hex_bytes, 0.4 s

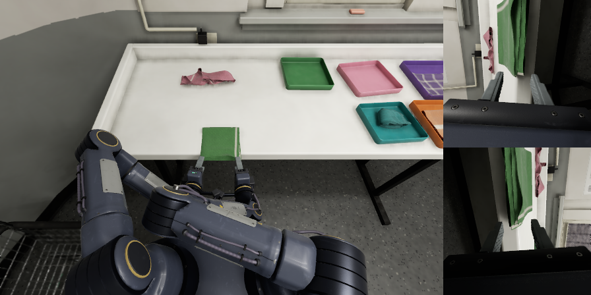R 66 737 411, -10 24 97, -3 -97 24, 47. L -81 736 411, 15 31 94, -5 95 -31, 46. Base. Head 0 56. Camera 748, 0 83 56, 100 0 0

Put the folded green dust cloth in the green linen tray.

8048148868008008008C680E7DE88C80080080095C800800800800800
